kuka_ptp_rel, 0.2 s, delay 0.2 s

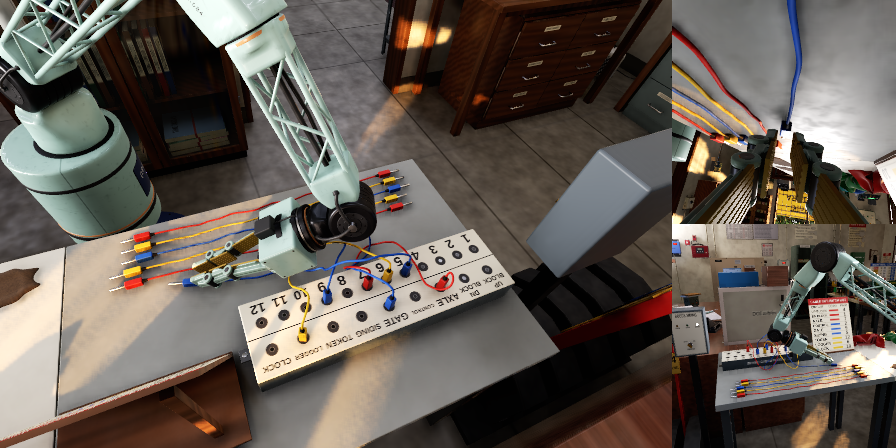R joints 50 52 96 -29 87 -17, 282 -555 42, -84 23 -50, -26 -96 0, 19. Torso joints 15. Base. Camera 361 -997 700, 27 56 -79, 93 -38 5

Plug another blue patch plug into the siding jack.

PTP_REL {A1 0.11, A2 0.09, A3 0.40, A4 -0.11, A5 -0.46, A6 0.20}
